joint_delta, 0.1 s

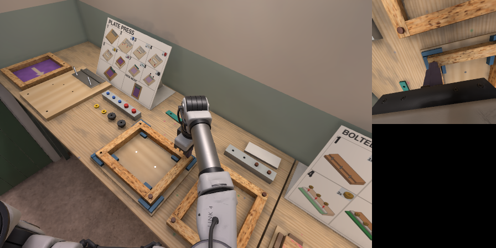R joints 60 100 -88 108 -80 89 -44, 711 -46 70, 0 -1 -100, -100 -4 0, 0. Torso joints 596. Base. Camera 390 -248 644, 55 39 -74, 65 -76 8

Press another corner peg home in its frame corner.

R498491487500491493500500 B500500500
